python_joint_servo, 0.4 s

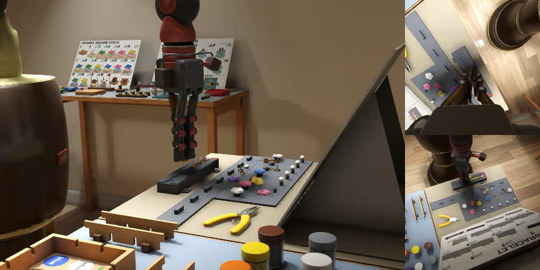R joints 19 18 37 98 0 27 118, 510 -160 64, 0 0 -100, -69 73 0, 1. Torso joints 255. Camera 636 -1063 287, -9 97 -21, 100 9 -2
arm.servo_j([0.325, 0.313, 0.650, 1.704, 0.005, 0.473, 2.055])
arm.gripper.move(0.001)
torso.move(0.255)

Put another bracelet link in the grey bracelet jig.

arm.servo_j([0.331, 0.319, 0.654, 1.702, -0.006, 0.466, 2.059])
arm.gripper.move(0.000)
